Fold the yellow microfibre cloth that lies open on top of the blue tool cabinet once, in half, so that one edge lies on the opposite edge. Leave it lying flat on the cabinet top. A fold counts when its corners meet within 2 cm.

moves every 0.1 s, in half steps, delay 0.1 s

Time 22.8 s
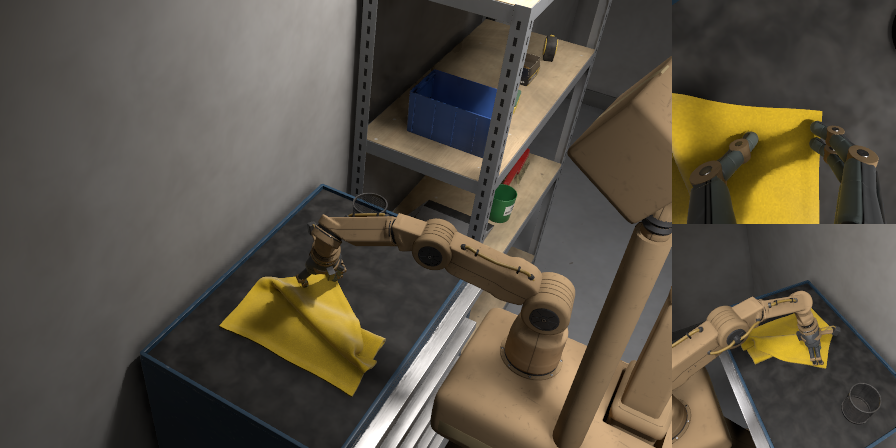C541 R499791537493593536592492539052t500466622i510533623m490533623e551727498

R500510503
R500500503
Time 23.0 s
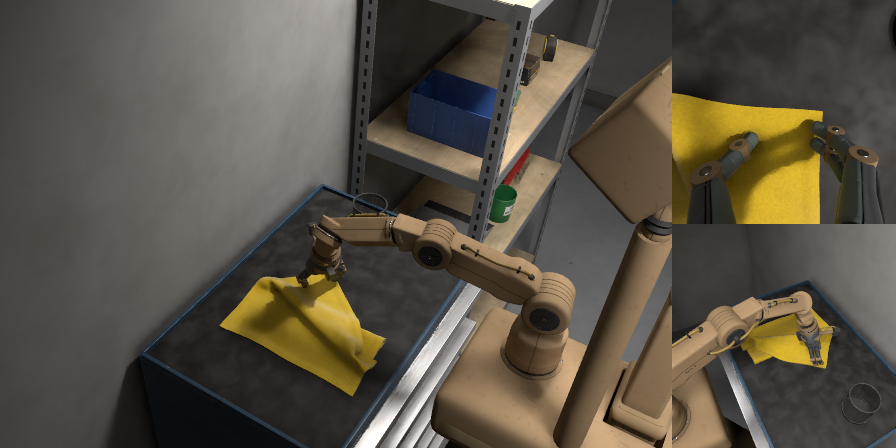C541 R499791537492593536592493538051t500467622i510533623m490533623e551727498

hold
Rt500499500
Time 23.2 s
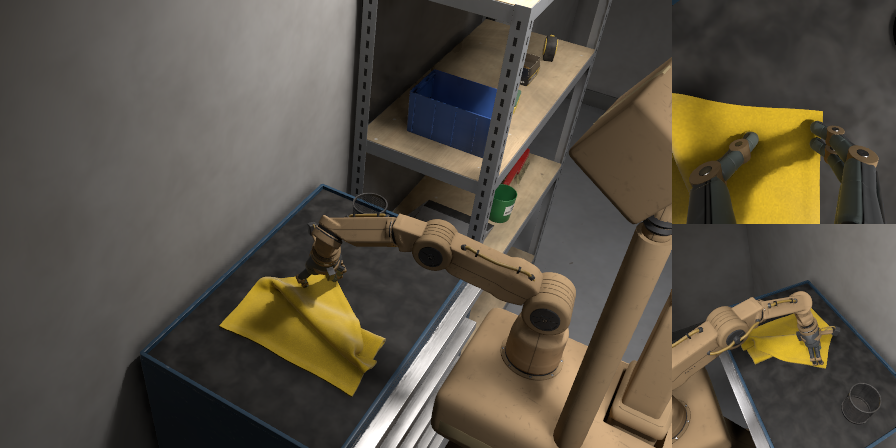C541 R499791537492593536592493539051t500467622i510533623m490533623e551728498

hold
hold
